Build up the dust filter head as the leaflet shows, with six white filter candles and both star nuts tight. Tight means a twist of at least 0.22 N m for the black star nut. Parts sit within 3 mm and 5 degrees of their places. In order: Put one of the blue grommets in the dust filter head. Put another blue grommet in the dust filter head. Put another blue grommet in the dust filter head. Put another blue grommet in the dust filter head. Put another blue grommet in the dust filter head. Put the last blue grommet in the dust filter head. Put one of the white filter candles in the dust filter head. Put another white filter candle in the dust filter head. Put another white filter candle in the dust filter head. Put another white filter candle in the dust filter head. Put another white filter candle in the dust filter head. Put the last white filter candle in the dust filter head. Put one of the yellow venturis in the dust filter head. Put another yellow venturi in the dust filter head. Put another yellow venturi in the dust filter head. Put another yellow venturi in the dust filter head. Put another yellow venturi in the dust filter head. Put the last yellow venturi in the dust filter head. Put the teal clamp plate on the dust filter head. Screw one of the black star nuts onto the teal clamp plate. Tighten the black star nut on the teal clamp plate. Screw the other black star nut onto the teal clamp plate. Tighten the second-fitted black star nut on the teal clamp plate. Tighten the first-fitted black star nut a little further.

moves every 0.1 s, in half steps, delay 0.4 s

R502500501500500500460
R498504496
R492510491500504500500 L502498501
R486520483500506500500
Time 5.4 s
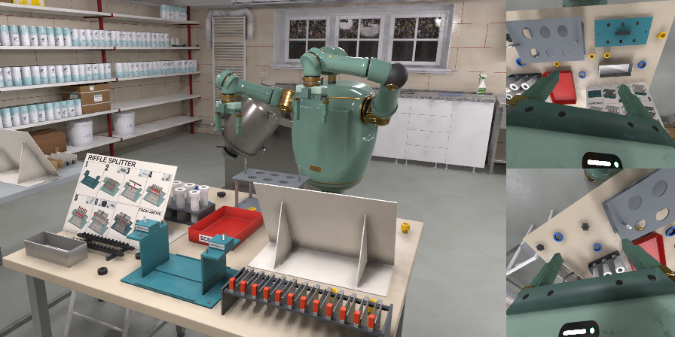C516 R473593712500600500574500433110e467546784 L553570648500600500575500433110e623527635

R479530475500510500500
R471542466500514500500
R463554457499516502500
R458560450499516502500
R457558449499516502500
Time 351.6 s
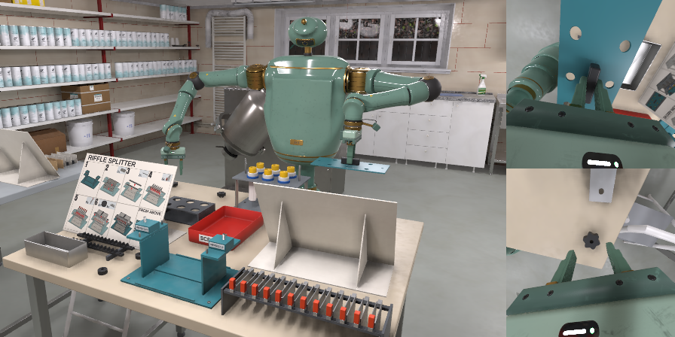C516 R404654750500600500400500493056e429544791 L592609650500600499456499410016e664540659

L435494529
L433496530
L432496532
L429496532
L430498531
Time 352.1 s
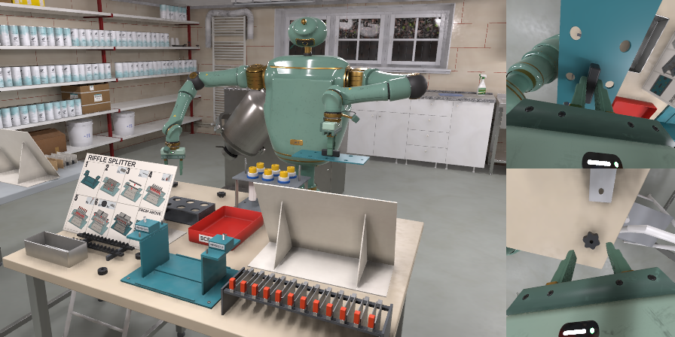C516 R404654750500600500400500493056e429544791 L575604656500600499456499410016e646537648

L432498529
L433498528
L433498528
L430500531
L432498532
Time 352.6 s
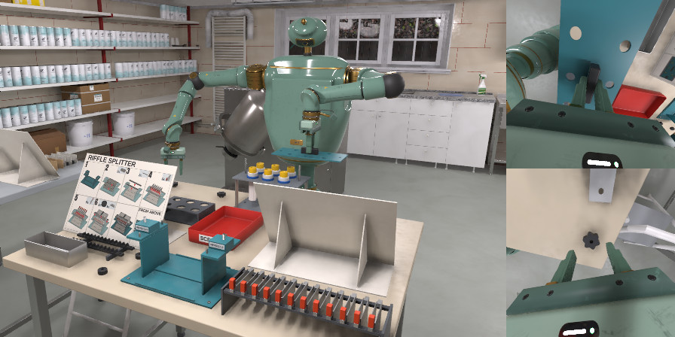C516 R404654750500600500400500493056e429544791 L554604665500600500456500410016e624536642

L432496532
L435496529
L440500523
L451508519
L462516515
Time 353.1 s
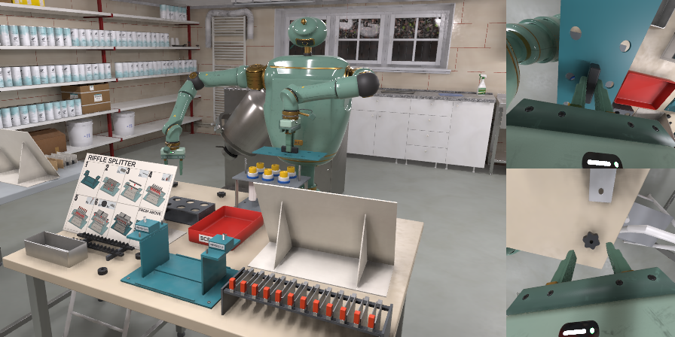C516 R404654750500600500400500493056e429544791 L535604674500600500456500410016e601535643

L475522508
L486522504
L496516502
L500510500
hold
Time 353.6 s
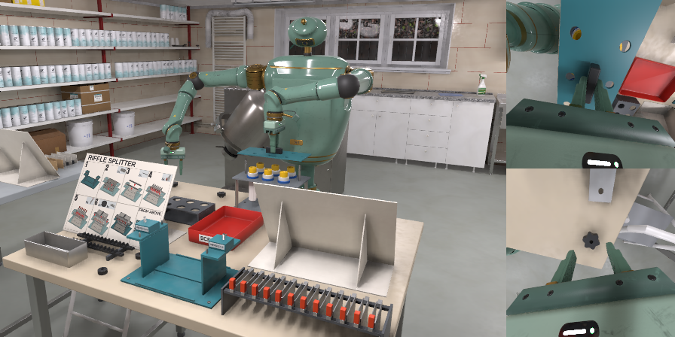C516 R404654750500600500400500493056e429544791 L521608679500600500456500410016e585537648

hold
hold
hold
hold
L503500500
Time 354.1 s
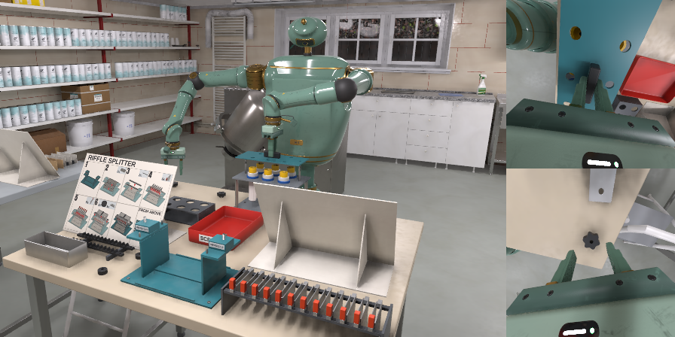C516 R404654750500600500400500493056e429544791 L520612680500600500456499410016e583541649

L503502500
L501504498
L500504500
L500502500
L500502500
L502502501
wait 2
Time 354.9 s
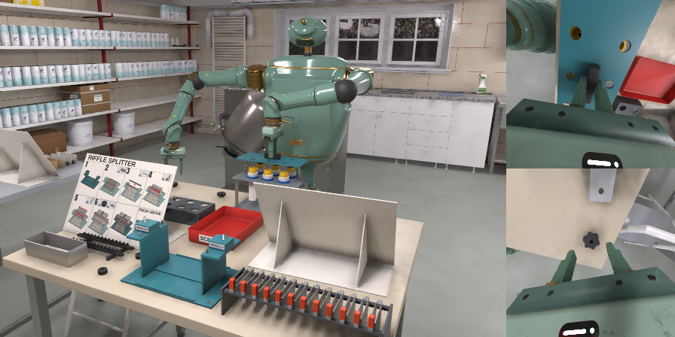C516 R404654750500600500400500493056e429544791 L520613679500600500456500410016e583542649

hold
L499496502
hold
hold
L500498500
L500500500
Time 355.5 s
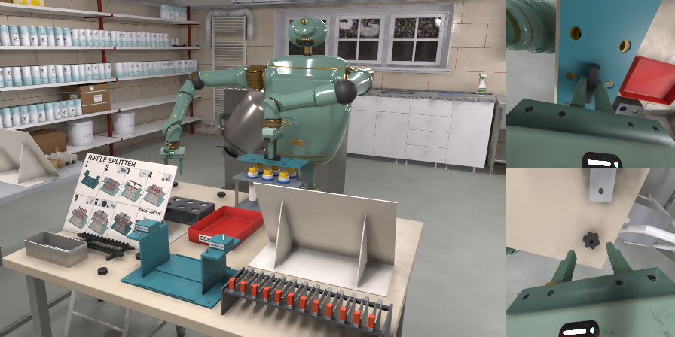C516 R404654750500600500400500493056e429544791 L520614679500600500456499410016e583542649

L500500500
L499500502
L500502503
L502502501
L500504500
L501504498
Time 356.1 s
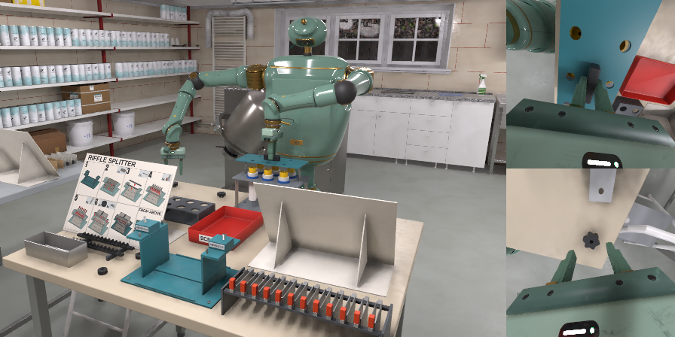C516 R404654750500600500400500493056e429544791 L519615679500600500456499410016e583543649

L503504500
L502504501
L502504501
L500506500
L500506500
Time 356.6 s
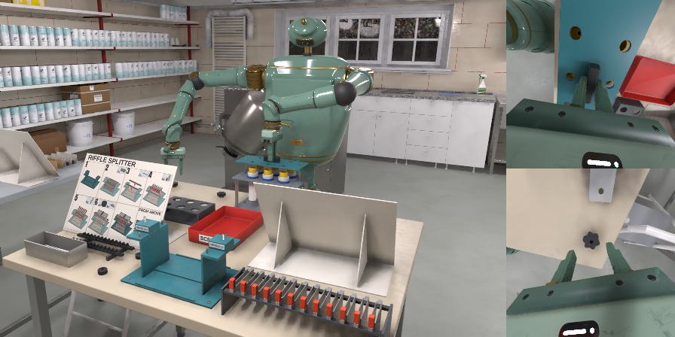C516 R404654750500600500400500493056e429544791 L519616679500600500456500410016e583544649

L502506501
L503506500
L500504500
L500504500
L502504501
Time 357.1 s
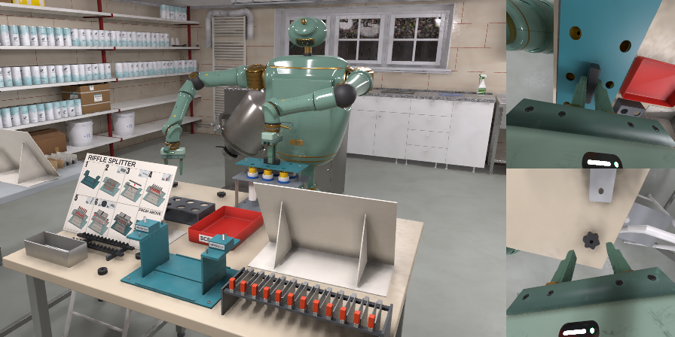C516 R404654750500600500400500493056e429544791 L519619679500600500456500410016e583546649

L502504501
hold
L500496500
hold
hold
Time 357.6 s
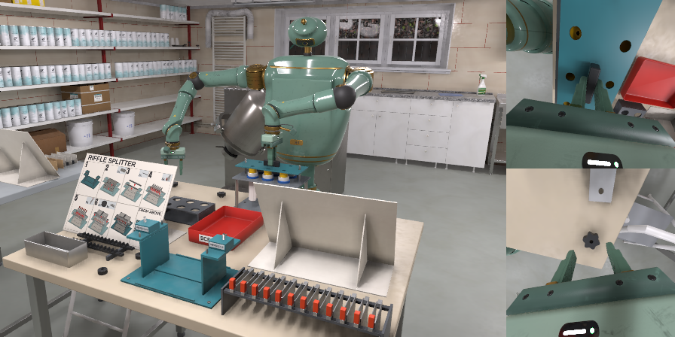C516 R404654750500600500400500493056e429544791 L519621679500600500456500410016e583547649

hold
hold
hold
L502500501500500500524
hold
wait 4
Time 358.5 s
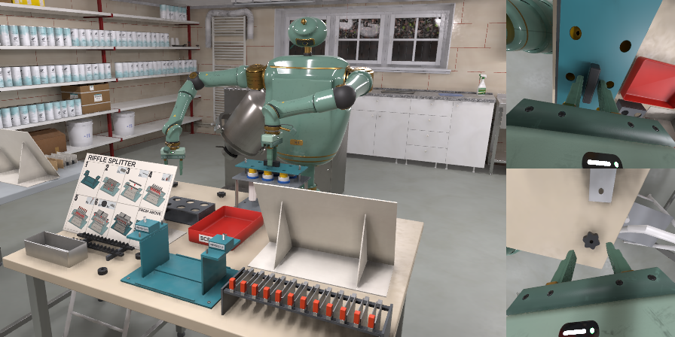C516 R404654750500600500400500493056e429544791 L519621679500600500456500410039e583547649

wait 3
L500488500
L501476498
L501460498
L505448497
L520436491
L538432485
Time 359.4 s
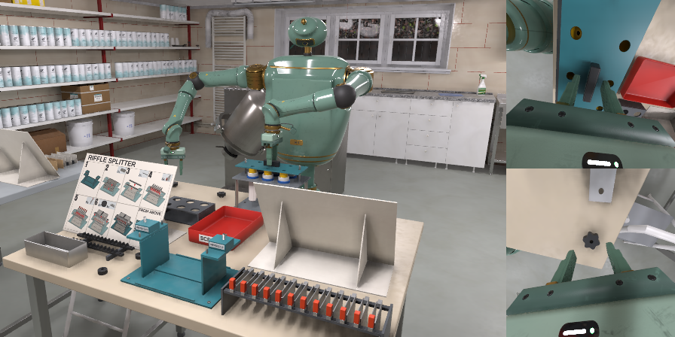C516 R404654750500600500400500493056e429544791 L519619679500600500456500410040e583546649

L560448474
L576470467501498498500
L582486464501492498500
L583496462501490498500
L584498461501490498500
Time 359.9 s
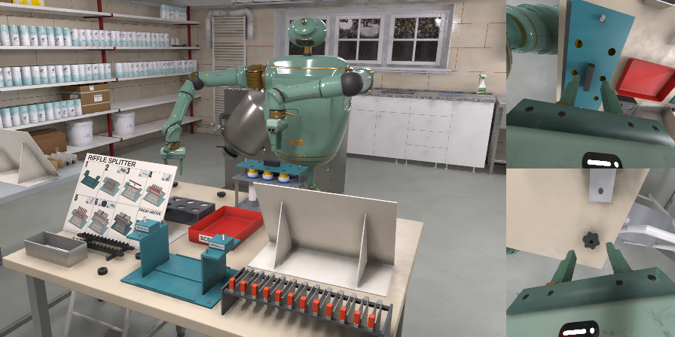C516 R404654750500600500400500493056e429544791 L525603677499600499456499410040e588535647

L583498459500488497500
L583498462500488497500
L583498462500488500500e595508511
L585498464500488500500
L586496465500488497500
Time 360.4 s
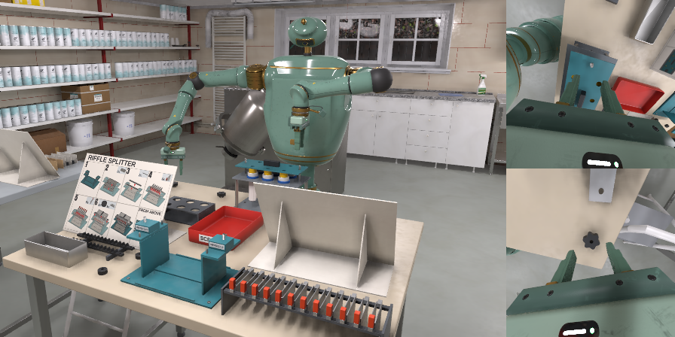C516 R404654750500600500400500493056e429544791 L548600666499600500463500407040e612531642

L585496464500490497500
L583496462501488498500
L584496461501488498500
L586496459500490497500
L579498461498490499500
